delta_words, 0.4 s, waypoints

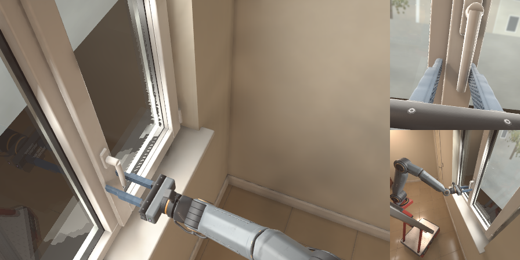R -275 1054 610, -91 0 42, 42 1 91, 45. Camera 2431, -3 80 60, 100 4 0

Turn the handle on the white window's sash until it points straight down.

R right 49 up 10 near 5 tipaway 0 open 80
